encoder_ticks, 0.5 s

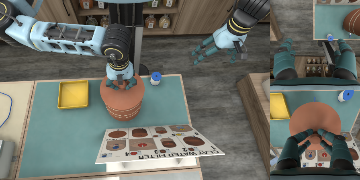R joints 78 25 -82 104 80 -95 -13, 424 -36 284, 0 1 -100, 0 100 1, 10, tips 19 -12 131, 19 14 131, -19 21 131, -19 -20 131. L joints 45 70 -31 127 -92 111 -41, 374 292 358, 0 0 -100, 0 -100 0, 112, tips 19 66 131, 19 -66 131, -19 -66 131, -19 66 131. Torso joints 864. Base. Camera 686 -19 818, -40 5 -92, 7 100 3
2937,2335,1115,3226,2960,970,1901,10,19,-12,131,19,14,131,-19,21,131,-19,-20,131,2559,2844,1693,3493,998,3307,1583,112,19,66,131,19,-66,131,-19,-66,131,-19,66,131,864,0,0,2048

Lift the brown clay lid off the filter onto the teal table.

2937,2335,1115,3224,2959,970,1900,0,19,3,125,19,-6,122,-19,0,123,-19,1,123,2560,2843,1693,3492,998,3308,1583,112,19,66,131,19,-66,131,-19,-66,131,-19,66,131,864,0,0,2048
